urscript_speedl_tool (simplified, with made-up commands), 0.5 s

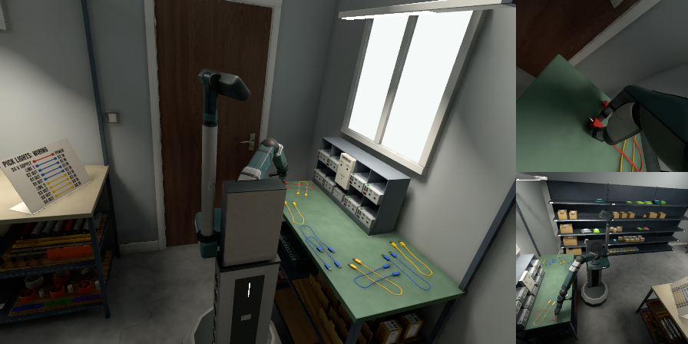R 268 902 1781, 26 97 -1, 7 -1 100, 5, tips 15 33 125, 15 61 126, 6 43 74. Base. Camera 918, 4 41 91, 100 -10 0

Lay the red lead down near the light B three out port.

speedl(in_tool([-0.019, 0.002, -0.043, 0.00, 0.00, 0.01]), a=5)
rq_move(255)
set_thumb([0.004, 0.038, -0.016])
set_index([0.007, -0.038, -0.018])
set_middle([0.000, 0.000, -0.007])
set_base([0.000, 0.000, 0.000])
